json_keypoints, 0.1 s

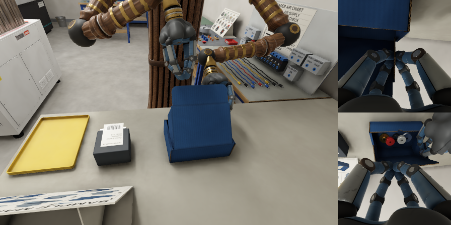R 613 -57 277, 43 20 -88, 54 73 43, 9, tips 0 -19 178, 9 -2 180, 0 11 181, -10 -2 180. L 671 111 135, 88 9 -46, -42 61 -67, 3, tips 0 12 177, 11 0 178, 1 -11 179, -11 1 178. Base. Camera 1145 -182 549, -76 12 -64, 10 99 6
{"right": {"points": [561.0, -81.2, 383.0, 604.8, -68.1, 271.1, 620.7, -46.7, 283.7], "thumb": [0.0, -18.5, 178.3], "index": [9.4, -2.3, 180.3], "middle": [-0.2, 10.5, 180.7], "ring": [-10.2, -2.2, 179.8]}, "left": {"points": [565.2, 100.0, 191.2, 666.2, 117.6, 127.7, 675.7, 103.6, 143.1], "thumb": [0.0, 11.7, 177.3], "index": [10.8, -0.4, 178.0], "middle": [0.7, -10.8, 178.8], "ring": [-11.0, 0.6, 177.7]}, "base": [0.0, 0.0, 0.000]}

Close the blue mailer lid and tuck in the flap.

{"right": {"points": [603.5, -57.7, 400.5, 623.3, -38.5, 283.3, 635.6, -24.0, 289.5], "thumb": [0.0, -14.3, 178.8], "index": [5.8, -0.1, 179.3], "middle": [-0.2, 5.9, 178.8], "ring": [-5.3, 0.3, 179.1]}, "left": {"points": [565.5, 99.9, 190.5, 667.3, 116.5, 128.4, 675.6, 104.3, 141.9], "thumb": [1.0, -8.2, 163.8], "index": [-20.2, 2.5, 155.0], "middle": [-1.4, 21.2, 154.9], "ring": [18.0, -5.4, 156.7]}, "base": [0.1, 0.0, 0.000]}
